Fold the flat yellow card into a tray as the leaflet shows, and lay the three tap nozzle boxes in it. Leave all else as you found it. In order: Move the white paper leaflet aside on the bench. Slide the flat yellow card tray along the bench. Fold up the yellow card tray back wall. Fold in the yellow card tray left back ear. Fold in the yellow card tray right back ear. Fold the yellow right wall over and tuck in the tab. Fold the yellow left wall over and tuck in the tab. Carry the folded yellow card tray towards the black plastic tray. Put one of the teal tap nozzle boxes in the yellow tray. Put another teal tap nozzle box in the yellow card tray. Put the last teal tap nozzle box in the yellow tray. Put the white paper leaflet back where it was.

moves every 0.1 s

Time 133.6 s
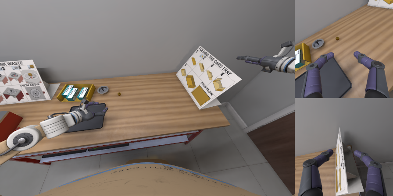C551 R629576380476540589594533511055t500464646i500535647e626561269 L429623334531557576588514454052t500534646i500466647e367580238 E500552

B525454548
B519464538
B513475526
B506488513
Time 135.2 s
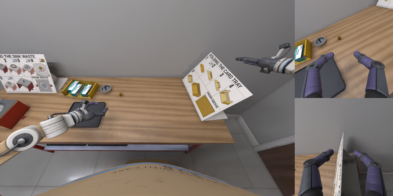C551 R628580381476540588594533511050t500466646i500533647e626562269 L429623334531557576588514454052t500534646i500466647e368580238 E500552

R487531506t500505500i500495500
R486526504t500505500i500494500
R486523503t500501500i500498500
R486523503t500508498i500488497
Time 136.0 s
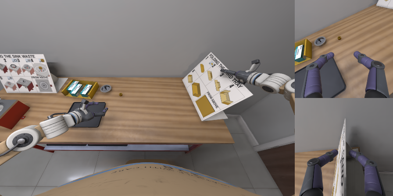C551 R619599384476540589594533511030t500476645i500522646e619573270 L429623334531557576588514454052t500534646i500466647e368580238 E500552

hold
hold
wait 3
R500497499
hold
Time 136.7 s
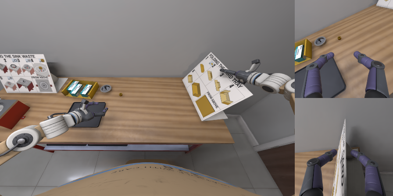C551 R619598384476540589594533511035t500474646i500526647e619573270 L429623334531557576588514454052t500534646i500466647e368580238 E500552

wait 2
Rt500505500i500495500
hold
Rt500505500i500495500
Rt500505500i500495500
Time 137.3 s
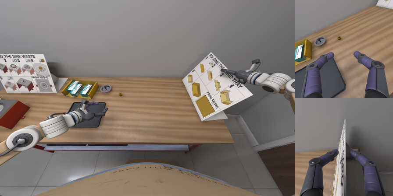C551 R619598384476540589594533511026t500479646i500521647e619573270 L429623334531557576588514454052t500534646i500466647e368580238 E500552

Rt500505500i500495500
Rt500505500i500495500
Rt500505500i500495500
Rt500505500i500495500
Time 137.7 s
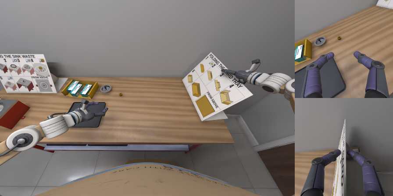C551 R619598384476540589594533511014t500485646i500516647e619573270 L429623334531557576588514454052t500534646i500466647e368580238 E500552

Rt500505500i500495500
Rt500505500i500495500
Rt500505500i500495500
Rt500503500i500495500
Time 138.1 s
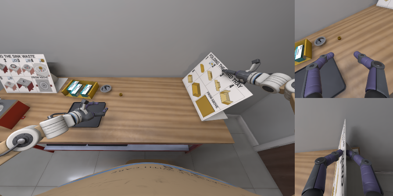C551 R619598384476540589594533511002t500491647i500510647e619573270 L429623334531557576588514454052t500534646i500466647e368580238 E500552

Rt500500499i500495500
Rt500506497i500493496
Rt500516492i500480488
Rt500524487i500469480
Rt500525485i500467478
R493495497t500524486
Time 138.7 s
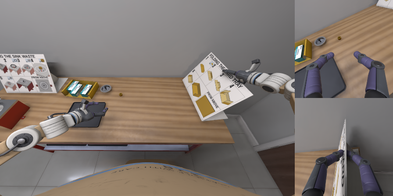C551 R619598384476540589594533511000t500493645i500507646e619573270 L429623334531557576588514454052t500534646i500466647e368580238 E500552

R483491495
R473488495
R469487495499499500500
R471483495
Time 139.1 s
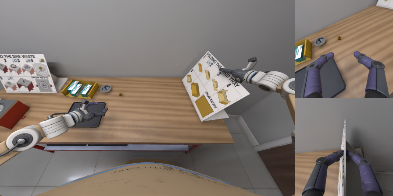C551 R611595383476540588594533511000t500494645i500507646e618576268 L429623334531557576588514454052t500534646i500466647e368580238 E500552

R477475496
R483465496501499500500
R487458494501497500500e500490511
R481462488501492500500
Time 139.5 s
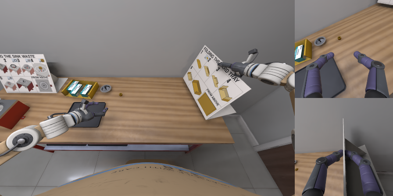C551 R603583381475540588594532512000t500494645i500507646e618575269 L429623334531557576588514454052t500534646i500466647e368580237 E500552

R470476480500485501500
R463491475500482501500
R459496473500480500500
R458498473500479500500
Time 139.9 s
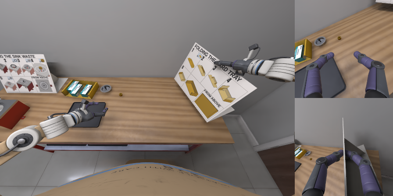C551 R589577373456540580589532532000t500494645i500507646e619574269 L429623334531557576588514454052t500534646i500466647e368580237 E500552

R458498473500479500500e502496502
R458498474500479501500e501496503
R458498473500479501500e500496505
R457498473500479501500e500494506
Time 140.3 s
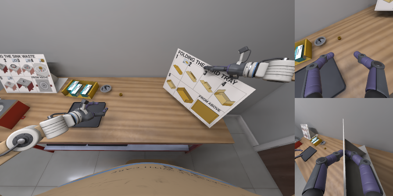C551 R571577362435540565576532556000t500494645i500507646e620573270 L429623334531557576588514454052t500534646i500466647e368580238 E500552

R458498474500480500500e502491506
R458497473500479501500e500490509
R458498473500479501500e499490511
R458498473500479501500e495492514
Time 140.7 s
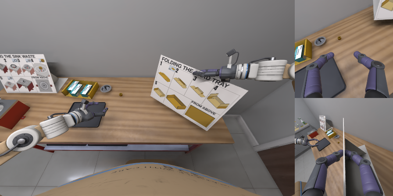C551 R554577351420540544558532575000t500494645i500507646e620570272 L429623334531557576588514454052t500534646i500466647e368580238 E500552

R458498474500480500500e493492517
R457498474500480500500e490492519
R458498474500480501500e489491520
R458498474500480501500e487490521
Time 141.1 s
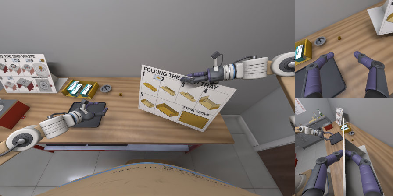C551 R536577340411540520535532588000t500494645i500507646e617567279 L429623334531557576588514454052t500534646i500466647e368580238 E500552

R458498475500480500500e482491524
R458498474500480500500e479490526
R459498475499481500500e476491525
R468497480499485501500e479493520
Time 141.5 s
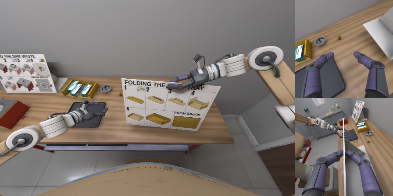C551 R519577329409540495509533594000t500494645i500507646e609564288 L429623334531557576588514454052t500534646i500466647e368580237 E500552

R484498489500492501500
R496498495
hold
hold
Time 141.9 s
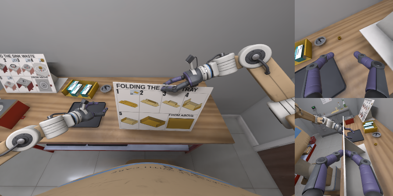C551 R514577327409540488502533594000t500494645i500507646e606563290 L429623334531557576588514454052t500534646i500466647e368580237 E500552

R502513500
R502528500
R502531500
R501525500
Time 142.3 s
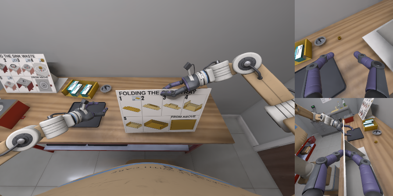C551 R515586327409540488502533594000t500494645i500507646e606566289 L429623334531557576588514454052t500534646i500466647e368580237 E500552

R501520503
R501517507
R502512514500501499500
R502508519
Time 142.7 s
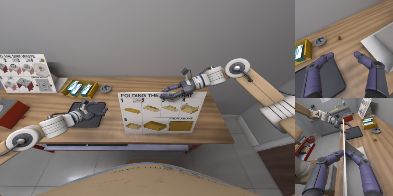C551 R515593331409539489502533594000t500494645i500507646e604567290 L429623334531557576588514454052t500534646i500466647e368580238 E500552

R502509520500500499500
R502509520
R502508518t500522487i500466477
R501507516
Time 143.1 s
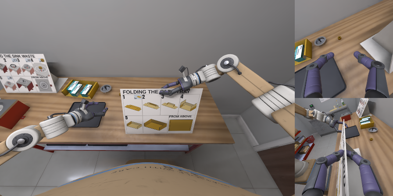C551 R515597340409540488502533594000t500494645i500507646e597562296 L429623334531557576588514454052t500534646i500466647e369580237 E500552

R501504510
hold
hold
hold
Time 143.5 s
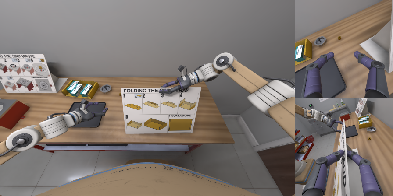C551 R515598343409540488503533594000t500494645i500507646e594560298 L429623334531557576588514454052t500534646i500466647e368580237 E500552

hold
Rt500517491i500473484
Rt500506498i500490496
Rt500499500i500501500
Rt500497500i500503500
Rt500495499i500504499
Rt500482500i500517500
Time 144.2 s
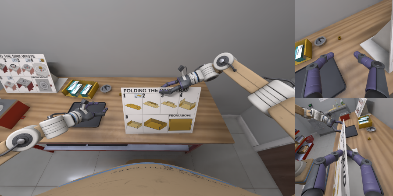C551 R515598343409540489503533594006t500489645i500511646e594560298 L429623334531557576588514454052t500534646i500466647e368580237 E500552

Rt500473500i500528500
Rt500466500i500535500
Rt500465500i500537500
hold
